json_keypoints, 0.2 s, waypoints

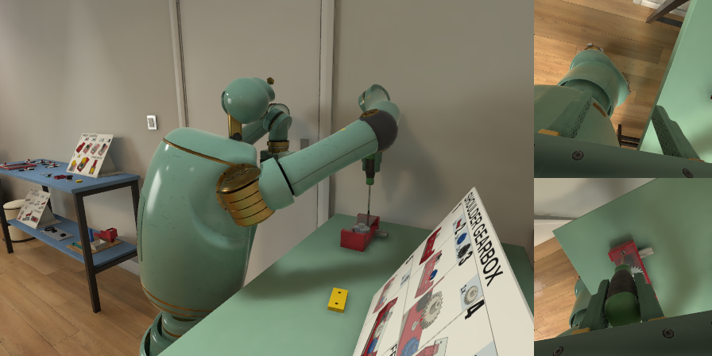R 585 -37 216, 2 1 -100, 47 -88 1, 29. L 305 61 154, 0 0 -100, 63 -78 0, 75. Base. Camera -3 -829 399, 28 93 -22, 96 -29 -2
{"right": {"points": [582.8, -37.3, 336.3, 573.8, -15.0, 216.2, 597.0, -58.2, 216.5]}, "left": {"points": [305.3, 60.6, 274.0, 335.1, 24.0, 153.9, 275.0, 97.8, 154.1]}, "base": [0.0, 0.0, 0.000]}

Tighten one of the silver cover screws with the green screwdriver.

{"right": {"points": [584.6, -38.2, 337.7, 576.9, -19.9, 217.7, 595.7, -55.3, 217.8]}, "left": {"points": [306.2, 60.6, 273.7, 335.9, 24.0, 153.5, 275.8, 97.8, 153.9]}}
